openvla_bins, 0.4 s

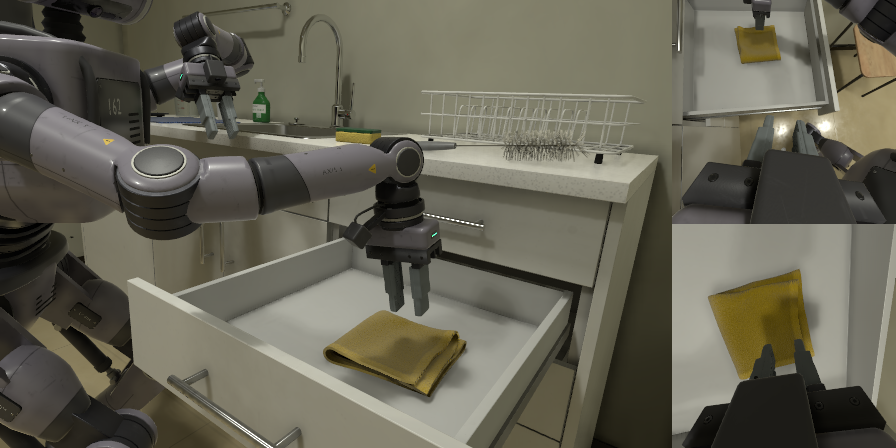R 106 114 648, 14 95 27, 81 5 -59, 29. L -203 -168 796, 31 92 -23, -80 12 -59, 28. Camera 998, 5 -96 -26

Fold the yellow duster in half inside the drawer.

137 149 131 152 125 129 78 128 128 128 128 128 128 77
